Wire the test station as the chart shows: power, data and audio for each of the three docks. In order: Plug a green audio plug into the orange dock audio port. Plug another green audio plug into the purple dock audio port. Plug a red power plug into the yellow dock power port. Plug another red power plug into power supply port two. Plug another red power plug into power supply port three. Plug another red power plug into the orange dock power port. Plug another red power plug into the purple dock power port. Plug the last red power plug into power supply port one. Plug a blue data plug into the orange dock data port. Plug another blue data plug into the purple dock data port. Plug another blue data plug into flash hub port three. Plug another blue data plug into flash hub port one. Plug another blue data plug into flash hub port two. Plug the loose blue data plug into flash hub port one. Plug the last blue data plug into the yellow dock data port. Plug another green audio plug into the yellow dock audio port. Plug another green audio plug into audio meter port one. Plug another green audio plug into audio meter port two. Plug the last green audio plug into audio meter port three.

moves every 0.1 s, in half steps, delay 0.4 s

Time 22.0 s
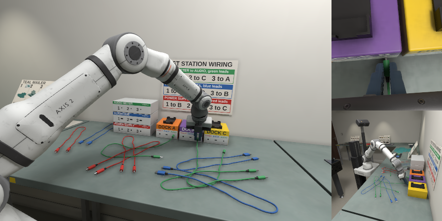C511 R546573448510590543597500477010e476484365

hold
R503498509
R501498506
R502498501
R499498497
hold
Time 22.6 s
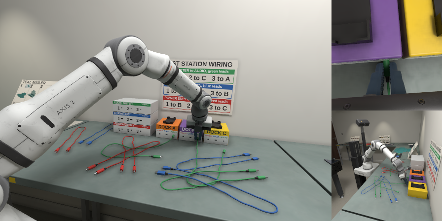C511 R547573449510590543597500477010e476486366

hold
R499498497500500500511
hold
hold
hold
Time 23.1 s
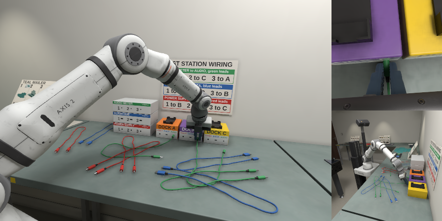C511 R547573449511589544597500477010e476485365

R499498497
R499494494
R498486492
R493474486500504500500
R487464477500508500503
R479460467500520500500
